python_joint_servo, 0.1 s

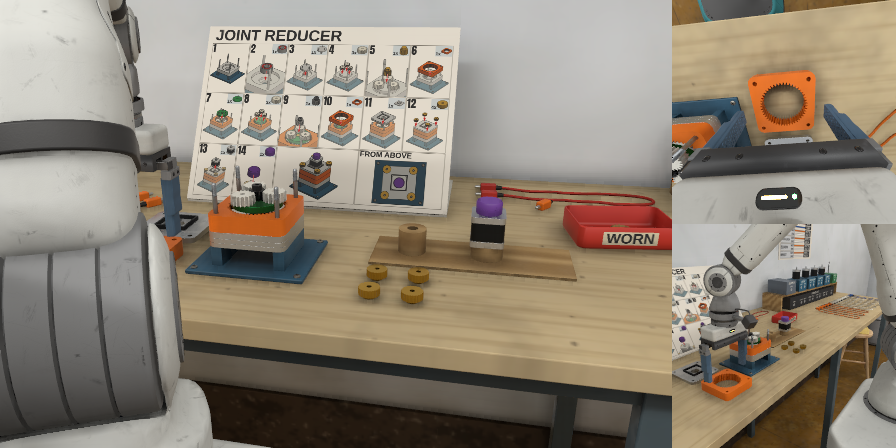R joints -27 18 119 0 43 28, 451 202 57, 0 0 -100, 0 100 0, 110. Torso joints 405. Base. Camera -222 -220 334, 91 21 -35, 22 -97 -1
arm.servo_j([-0.477, 0.314, 2.074, -0.003, 0.755, 0.483])
arm.gripper.move(0.110)
torso.move(0.405)
base.move(0.000, 0.000, 0.000)

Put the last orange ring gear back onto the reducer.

arm.servo_j([-0.476, 0.320, 2.080, -0.004, 0.741, 0.487])
